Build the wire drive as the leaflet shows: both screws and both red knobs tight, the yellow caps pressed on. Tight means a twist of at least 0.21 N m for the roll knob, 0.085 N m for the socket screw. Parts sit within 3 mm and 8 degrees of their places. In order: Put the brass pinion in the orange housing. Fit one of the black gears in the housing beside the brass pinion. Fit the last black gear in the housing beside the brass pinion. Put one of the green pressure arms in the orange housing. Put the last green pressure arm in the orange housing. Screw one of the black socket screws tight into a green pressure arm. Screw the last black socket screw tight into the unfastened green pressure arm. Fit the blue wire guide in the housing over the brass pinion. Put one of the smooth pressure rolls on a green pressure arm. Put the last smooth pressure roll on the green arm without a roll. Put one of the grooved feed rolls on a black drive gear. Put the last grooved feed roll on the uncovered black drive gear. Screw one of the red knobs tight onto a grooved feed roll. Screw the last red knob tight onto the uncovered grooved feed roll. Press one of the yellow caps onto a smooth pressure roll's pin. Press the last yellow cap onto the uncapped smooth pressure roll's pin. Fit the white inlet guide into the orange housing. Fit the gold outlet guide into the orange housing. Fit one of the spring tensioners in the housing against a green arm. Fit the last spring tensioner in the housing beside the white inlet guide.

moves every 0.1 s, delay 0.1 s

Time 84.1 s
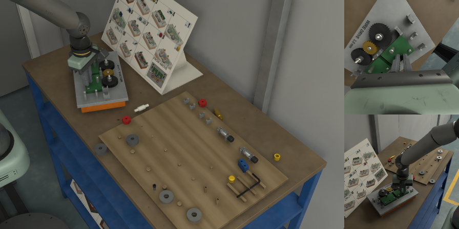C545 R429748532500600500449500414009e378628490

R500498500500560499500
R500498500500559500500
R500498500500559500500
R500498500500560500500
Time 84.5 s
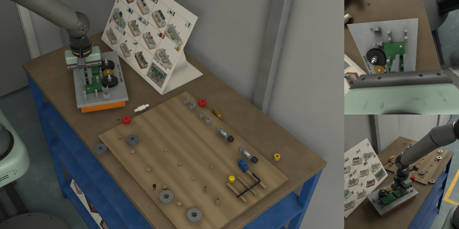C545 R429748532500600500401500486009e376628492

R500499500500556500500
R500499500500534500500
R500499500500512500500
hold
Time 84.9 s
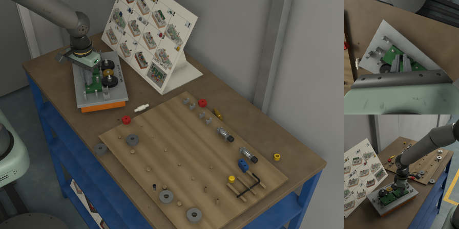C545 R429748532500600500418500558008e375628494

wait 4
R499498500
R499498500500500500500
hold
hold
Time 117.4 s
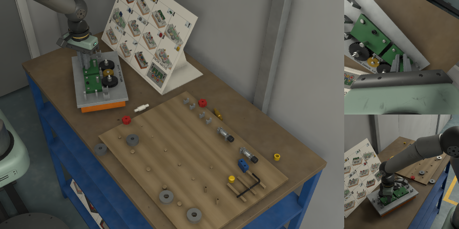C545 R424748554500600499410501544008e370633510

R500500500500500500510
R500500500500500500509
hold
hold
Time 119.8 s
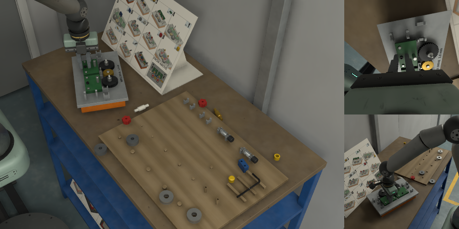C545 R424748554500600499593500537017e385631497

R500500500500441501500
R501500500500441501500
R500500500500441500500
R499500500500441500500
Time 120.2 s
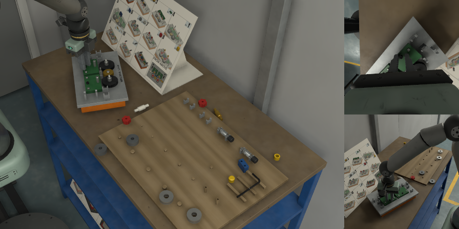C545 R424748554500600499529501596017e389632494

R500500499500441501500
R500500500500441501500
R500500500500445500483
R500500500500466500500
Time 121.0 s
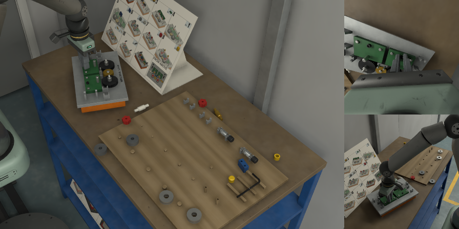C545 R424748554500600499437501578009e394633491

R500500500500548500500
R500500500500557499500
R500500500500559499500
R500500500500559499500
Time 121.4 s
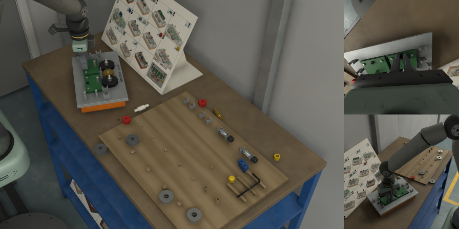C545 R424748554500600499502501600009e391632493

R500500500500559499500
R500500501500559499500
R500500501500559499500
R500500501500559499500
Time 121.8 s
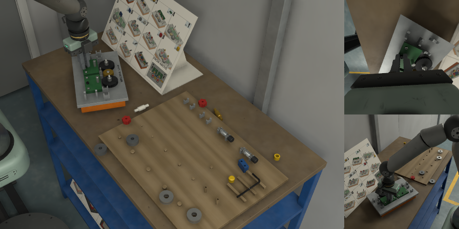C545 R424748554500600499579500561009e387631496

R500500501501559499500
R500500501501559499500
R500500501501559499500
R500500501500559499500
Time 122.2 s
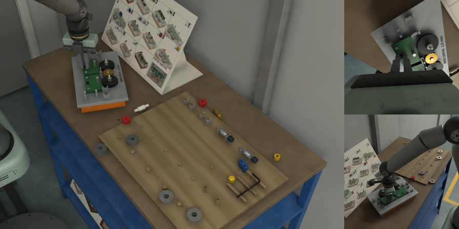C545 R424748554500600499597499475009e384631498

R500500501500559499500
R500499501501559499500
R500499501501559499500e490500507
R500499501501559500500
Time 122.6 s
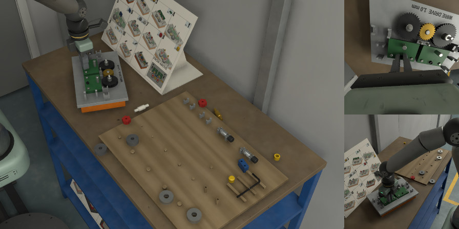C545 R424748554501600499531499405009e379631501

R500499500500559500500
R500499500500559499500
R500499500500560499500
R500499501501560499500
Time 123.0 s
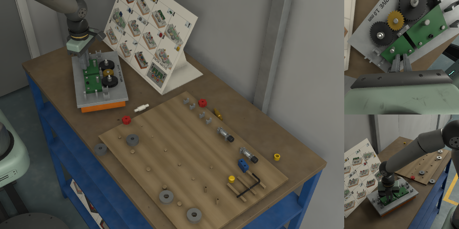C545 R424748554500600499445499417009e376631504

R500499501500560499500
R500499500500559499500
R501499500501559499500
R501499500501559499500
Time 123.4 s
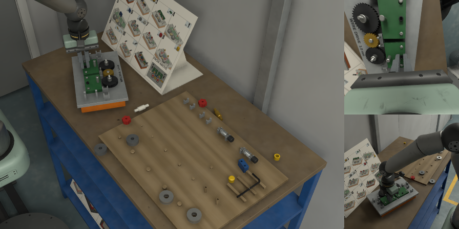C545 R424748554500600499402500480009e373632506

R500499500500555499500
R500499500500535500500
R500499500500513500500
hold
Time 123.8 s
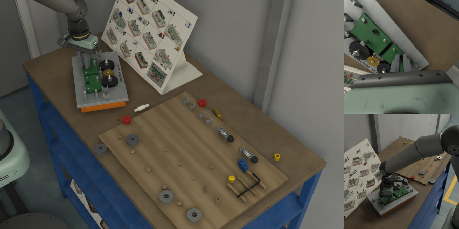C545 R424748554500600500410500543009e370632509

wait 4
R500498500
hold
hold
R500498500500500500510
R500498500500500500507
hold
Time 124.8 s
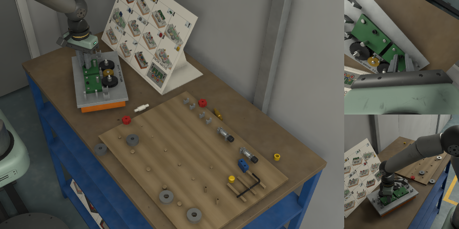C545 R424747554500600500410500543017e370632509

hold
R499496500
R499487500
R500480500
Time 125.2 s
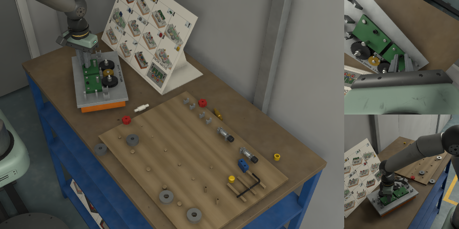C545 R424746554500600499410500543016e370632508

R500477500
R500482500
R500491500
hold
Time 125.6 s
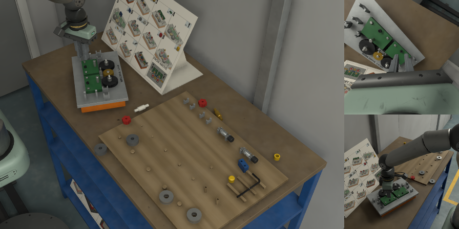C545 R424737554500600500410500543016e368630503

hold
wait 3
R500501500
hold
hold
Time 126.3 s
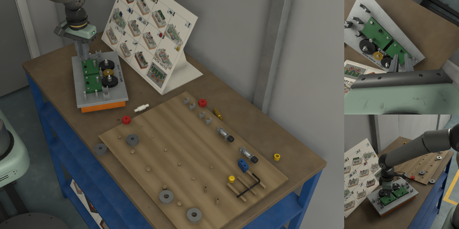C545 R424737554500600499410500543016e368630503

hold
B500498500
B500490500
B500480500
B500469500
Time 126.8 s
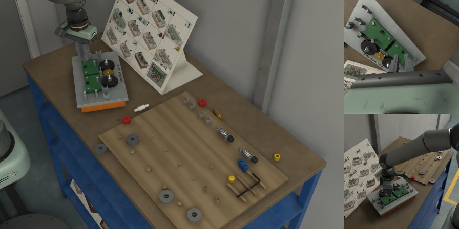C545 R425737553500600499410500543016e369630502

B500460500
B500452500
B500445501
B500439501
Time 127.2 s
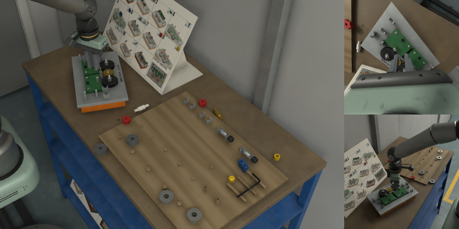C545 R439737535500600499410500543016e383630483

B500436500
B500434500
B500434500
B500435501
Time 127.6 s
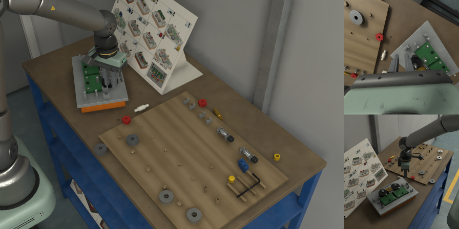C545 R456737512500600499410500543016e400630460

B500437501
B500442500
B499448500
B499456500
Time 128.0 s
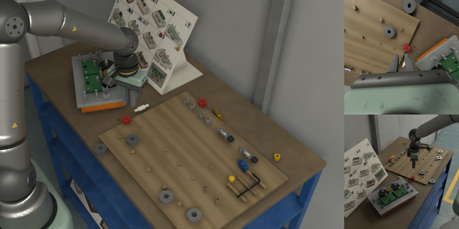C545 R472737491500600499410500543016e416630440

B501465500
B501474500
B499484500
hold
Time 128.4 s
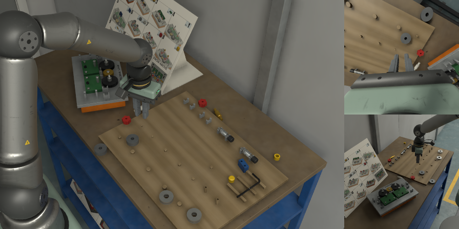C545 R479737481500600500410500543016e423630430

hold
hold
hold
hold
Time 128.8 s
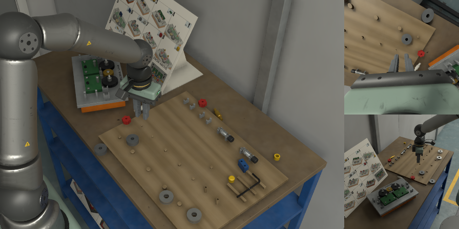C545 R479737482500600499410500543016e423630430

R501500500500499500515
R505500498500492500500
R510501496500484500500
R517502493500475500500
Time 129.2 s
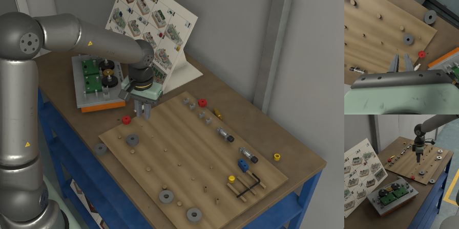C545 R481738481500600499405500532016e425630430

R522502491500467500500
R524502490500463501500
R524502490500462501500
R525502490500461500500
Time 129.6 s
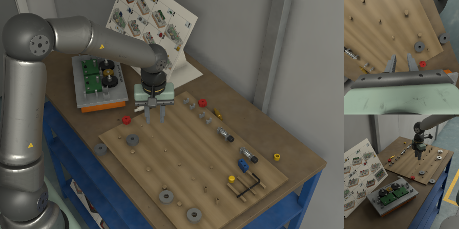C545 R491738477500600499402499479031e431631431

R525502490500461500500
R525502489500461500500
R525502489501462500500
R525502489501462500500
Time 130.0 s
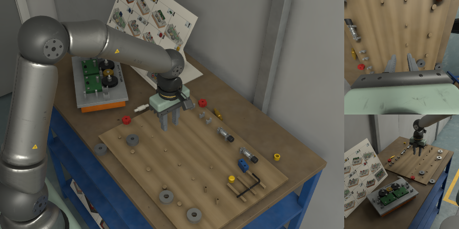C545 R502739472500600500431500428031e438633430

R525502490500461500500
R525502490500461500500
R525501490500461500500
R525502489500461500500
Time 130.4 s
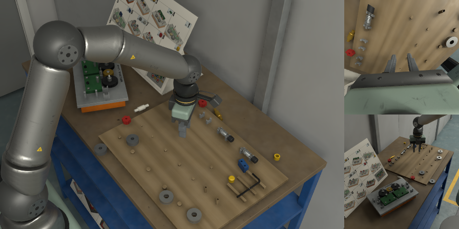C545 R512740468500600500475500403031e444634430

R525502490500461500500
R525502490500461500500
R525502490500462500500
R525502489500462500500
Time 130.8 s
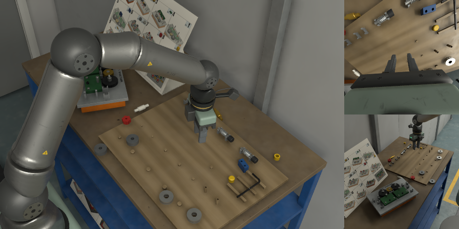C545 R523741464500600500534500406031e453637428

R525502489500461500500
R525502490500461500500
R525502490500461500500
R525502490500461500500
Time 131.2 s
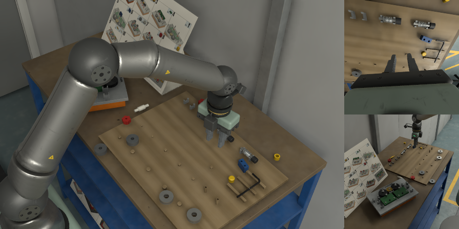C545 R536742459500600500585500447031e464642423

R525502489500462500500
R525503490500462500500
R525502490500461500500
R524503490501463500500
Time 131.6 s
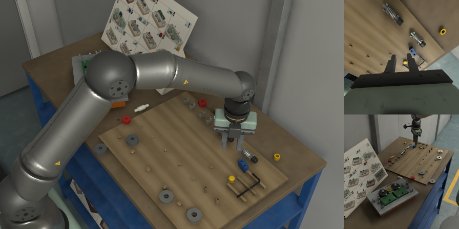C545 R547743454500600499600500503031e473647419

R522504491501466500500
R516507493500474499500
R510508496500483499500
R505505498500492500500
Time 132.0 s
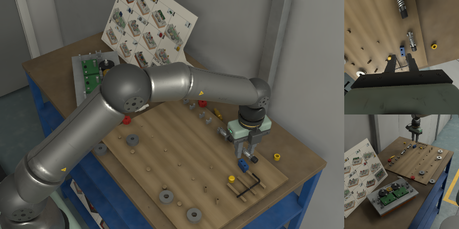C545 R554745451500600500591500542031e479651416

hold
hold
R500500500
R500502500
R500510500
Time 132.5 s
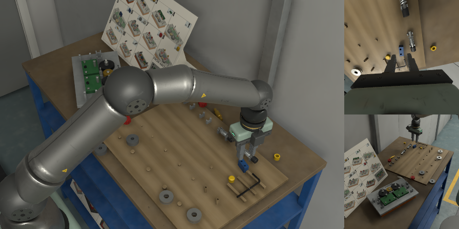C545 R555746451500600500590500544031e479652416

R499519500500501500500
R499523500
R500521500
R500518500
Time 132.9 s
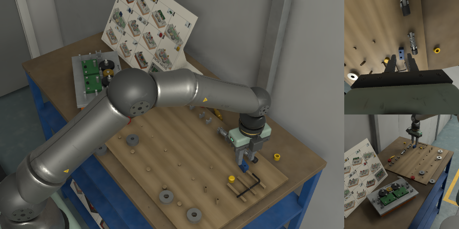C545 R554753451500600500590500543031e481654416

R500516500
R500509501
hold
hold
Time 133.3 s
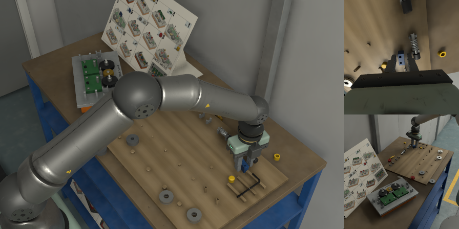C545 R554759451500600500590500543031e483657417

R500500500500500500476
hold
hold
hold
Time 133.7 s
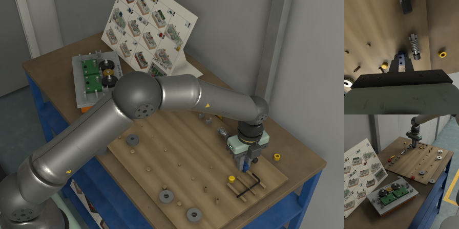C545 R554759451500600500590500543015e483657417

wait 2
R500488500
R498477501
R489473509
R479476518500501500500
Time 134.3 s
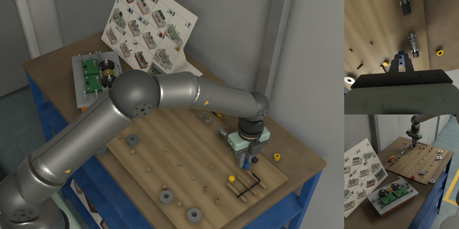C545 R554754452500600500590500543015e481654417

R471482525500502500500
R467488527500502500500
R464492531500502500500
R460494533500502501500
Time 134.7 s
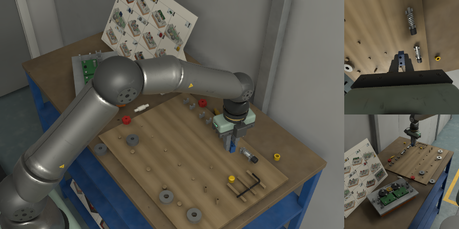C545 R543746461500600500591500541015e473647419

R459494534500502501500
R459493535500502500500
R459491535500502500500
R459490534500502500500
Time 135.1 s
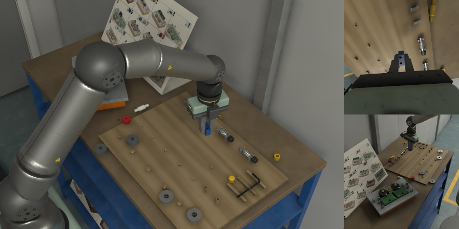C545 R525743476500600500593500538015e463642424

R460489534500502500500
R460489534500502501500
R460490535500502501500
R459491535500502500500
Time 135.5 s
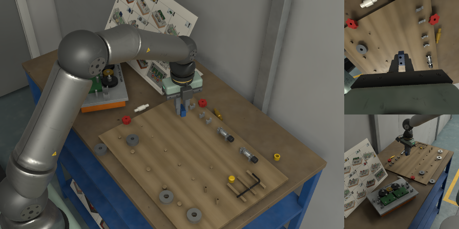C545 R507739491500600500594500535015e455639429

R458494535500502500500
R459497535501502500500
R459499535500502500500
R459500535500502500500
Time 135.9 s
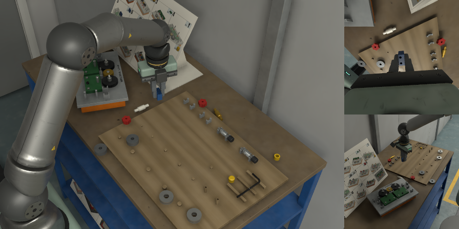C545 R486736508500600500595500531015e447639437

R459500535500502500500
R459500534500502501500
R459500535501502500500
R459500535501502500500
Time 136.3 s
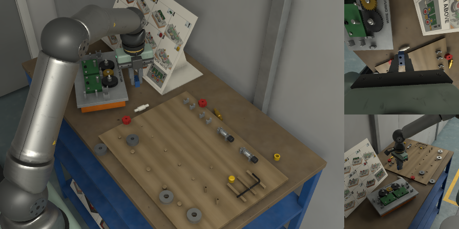C545 R468736523500600500596500528015e442641445

R458500535500502500500
R459501535500502500500
R461502534500502500500
R464504530501502500500
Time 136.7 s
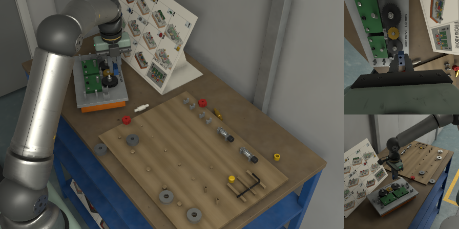C545 R449736539500600500597500525015e436647456

R475510521
R486513512
R495509505
hold
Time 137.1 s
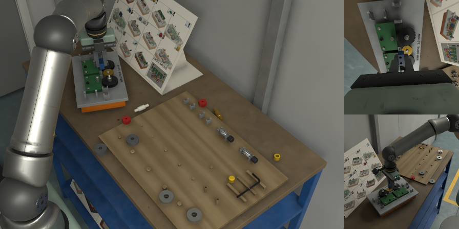C545 R440740547500600500597500524015e434651461

hold
hold
hold
R500502500499501500500
R500505500
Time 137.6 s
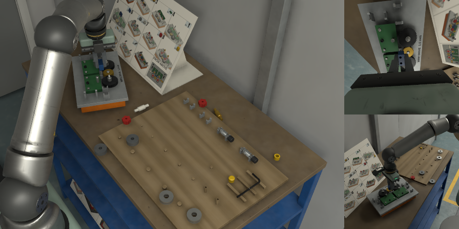C545 R440741546500600501597500524015e434651461

R500506500
R500505500
R500506500
R500507500
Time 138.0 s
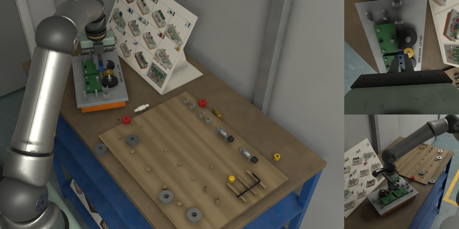C545 R439743547500600500597500523015e434652462

R500506500
R500505500
R500506500
R500505500
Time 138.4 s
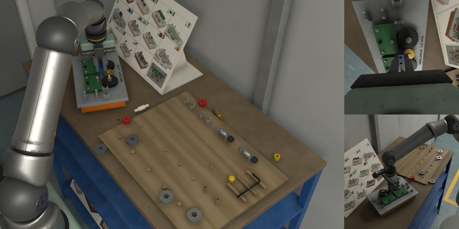C545 R439745547500600500597500523015e434653463

R500503500
hold
hold
R500500500500500500510
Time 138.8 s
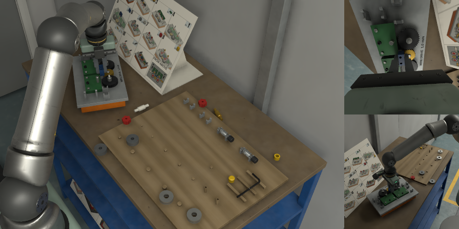C545 R439747546500600500597500523015e434653463

R500500500500500500507
hold
hold
R500495500
